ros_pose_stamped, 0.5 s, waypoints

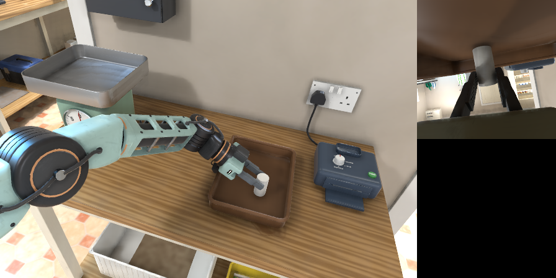R 743 -450 49, 0 -87 -50, 100 0 0, 30. Camera 195 -433 612, 75 20 -63, 30 -95 5
pose: {position: {x: 0.7429, y: -0.4496, z: 0.0487}, orientation: {x: 0.613, y: 0.611, z: -0.353, w: 0.355}}
gripper: {position: 0.0304}

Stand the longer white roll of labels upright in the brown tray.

pose: {position: {x: 0.7428, y: -0.4491, z: 0.0398}, orientation: {x: 0.613, y: 0.612, z: -0.353, w: 0.355}}
gripper: {position: 0.0004}
